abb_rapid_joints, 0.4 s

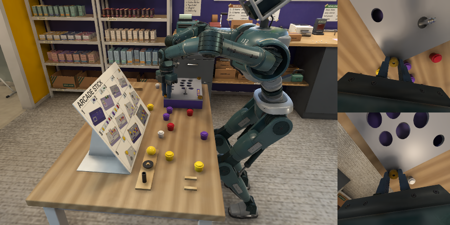R joints 96 31 -98 91 -85 85 -103, 494 -120 73, 0 1 -100, 29 96 1, 24. L joints 113 30 -123 93 -70 69 103, 493 152 72, 0 0 -100, -76 65 0, 24. Torso joints 325. Base. Camera 378 1232 572, 8 -87 -49, -100 -10 0
T_ROB_R: MoveAbsJ [95.9,30.5,-98.1,91.0,-84.9,84.5,-103.0], vmax, fine, tool0;
T_ROB_R: g_MoveTo 23.8;
T_ROB_L: MoveAbsJ [113.0,29.9,-122.8,93.0,-69.9,69.3,103.0], vmax, fine, tool0;
T_ROB_L: g_MoveTo 23.8;
Set_torso [325.4];
Set_base [0.0,0.0,0.0];

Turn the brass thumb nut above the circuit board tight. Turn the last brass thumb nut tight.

T_ROB_R: MoveAbsJ [96.0,30.2,-98.7,90.6,-84.7,84.5,-54.0], vmax, fine, tool0;
T_ROB_R: g_MoveTo 0.0;
T_ROB_L: MoveAbsJ [109.2,31.7,-117.5,92.9,-73.8,72.6,55.1], vmax, fine, tool0;
T_ROB_L: g_MoveTo 0.0;
Set_torso [327.1];
Set_base [0.1,0.1,0.0];
